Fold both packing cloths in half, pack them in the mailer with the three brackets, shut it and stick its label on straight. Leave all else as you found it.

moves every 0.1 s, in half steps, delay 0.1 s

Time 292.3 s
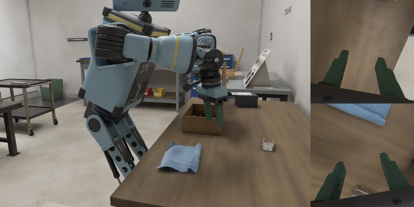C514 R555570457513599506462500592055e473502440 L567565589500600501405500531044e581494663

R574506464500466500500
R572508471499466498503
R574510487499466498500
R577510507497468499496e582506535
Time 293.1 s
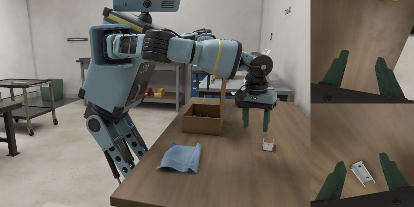C514 R588574452508599511422500563054e508506453 L567565589500600501405500531044e581494663

R559542554499474498500
R550550552500482500500
R534546543500490500500
R521536531499494498500
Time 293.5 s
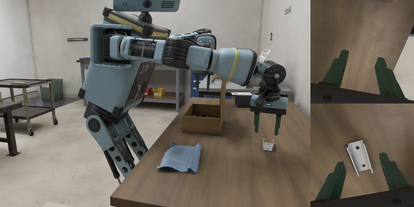C514 R601583464506599513412499547054e523513467 L567565589500600501405500531044e581494663

R509520514
hold
R500500500
hold
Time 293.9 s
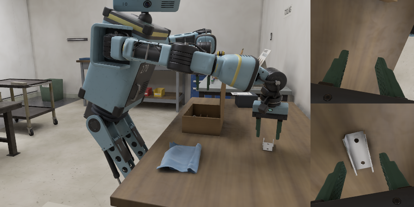C514 R604588468506599513410500544054e526516471 L567565589500600501405500531044e581494663

hold
R500506500
R500514500498500501503
R502522499
R504524499
